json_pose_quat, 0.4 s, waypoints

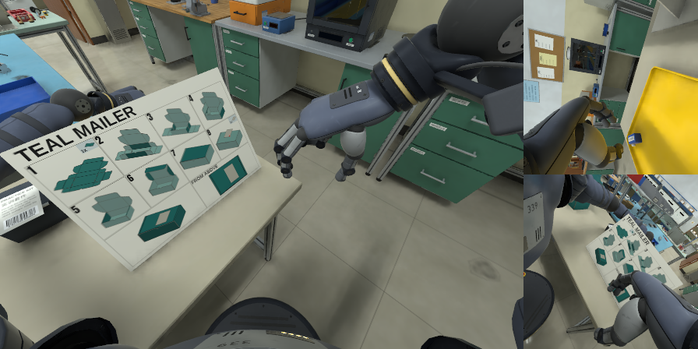R 331 -70 241, 0 0 -100, 14 99 0, 66, tips 15 6 125, 23 87 125, 7 87 125, -10 40 66, -21 39 59. L 695 418 89, 61 25 -75, -58 79 -21, 36, tips 15 -21 124, 24 -72 125, 6 -72 125, -10 -40 66, -22 -39 59. Base. Head 2 50. Camera 127 3 475, 64 3 -77, 4 -100 0
{"right": {"position": [0.331, -0.070, 0.241], "rotation": [0.002, -0.068, -0.998, 0.002], "gripper": 0.066, "thumb": [0.015, 0.006, 0.125], "index": [0.023, 0.087, 0.125], "middle": [0.007, 0.087, 0.125], "ring": [-0.010, 0.040, 0.066], "little": [-0.021, 0.039, 0.059]}, "left": {"position": [0.695, 0.418, 0.089], "rotation": [0.353, -0.326, 0.877, 0.012], "gripper": 0.036, "thumb": [0.015, -0.021, 0.124], "index": [0.024, -0.072, 0.125], "middle": [0.006, -0.072, 0.125], "ring": [-0.010, -0.040, 0.066], "little": [-0.022, -0.039, 0.059]}, "base": [0.000, 0.000, 0.000], "head": [0.043, 0.881]}

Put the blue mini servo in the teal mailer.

{"right": {"thumb": [0.015, 0.006, 0.124], "index": [0.024, 0.087, 0.126], "little": [-0.022, 0.039, 0.060]}, "left": {"position": [0.734, 0.434, 0.063], "rotation": [0.359, -0.292, 0.886, 0.009], "gripper": 0.030, "thumb": [0.015, -0.026, 0.124], "index": [0.024, -0.071, 0.125], "middle": [0.006, -0.071, 0.125], "little": [-0.021, -0.039, 0.059]}}
